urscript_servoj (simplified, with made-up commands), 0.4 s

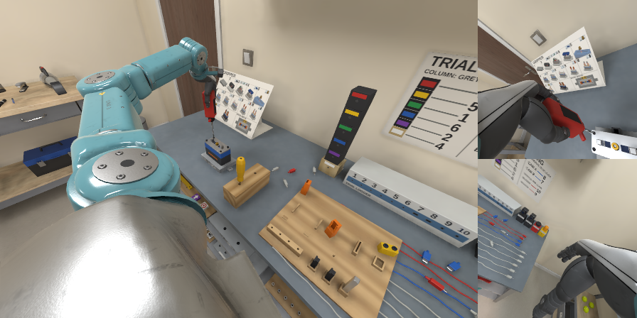R joints 117 93 -73 115 -88 92 -158, 369 -448 405, 0 0 -100, 100 0 0, 96, tips 15 -12 123, 21 106 124, 4 106 125. L joints 83 97 -70 70 70 -66 29, 342 771 275, -2 2 -100, -59 -81 0, 37, tips 11 -20 124, 22 -71 125, 5 -72 126. Torso joints 380. Base. Head 61 40. Camera 87 74 585, 37 67 -65, 87 -49 0
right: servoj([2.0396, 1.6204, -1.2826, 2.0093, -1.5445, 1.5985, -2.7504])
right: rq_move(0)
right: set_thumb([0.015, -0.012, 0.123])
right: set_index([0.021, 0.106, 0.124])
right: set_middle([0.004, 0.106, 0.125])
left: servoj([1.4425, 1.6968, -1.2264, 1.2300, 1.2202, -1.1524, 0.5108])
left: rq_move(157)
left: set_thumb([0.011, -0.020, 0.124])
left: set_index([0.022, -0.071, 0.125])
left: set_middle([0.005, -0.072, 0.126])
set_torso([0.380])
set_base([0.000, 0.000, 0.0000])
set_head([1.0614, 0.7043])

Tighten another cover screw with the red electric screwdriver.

right: servoj([2.0392, 1.6223, -1.2832, 2.0093, -1.5441, 1.5971, -2.7521])
left: servoj([1.4405, 1.6807, -1.2014, 1.2418, 1.1502, -1.2128, 0.6232])
left: rq_move(198)
left: set_thumb([0.012, -0.036, 0.121])
left: set_index([0.021, -0.062, 0.124])
left: set_middle([0.005, -0.065, 0.124])
set_base([0.000, 0.000, 0.0001])
